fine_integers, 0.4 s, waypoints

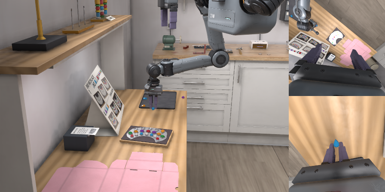R 302 -303 62, 0 0 -100, 87 -49 0, 17. L 315 -57 539, 0 0 -100, 0 100 0, 94. Base. Camera 856 1317 709, -28 -90 -32, -95 30 -1
30186,-30314,6223,27055,15932,35,1655,31541,-5668,53942,0,-31409,-10,9400,0,0,0

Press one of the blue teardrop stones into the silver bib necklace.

33770,-15841,5839,27394,15349,115,0,31552,-5653,53947,-3,-31414,-9,9400,-7,8,0
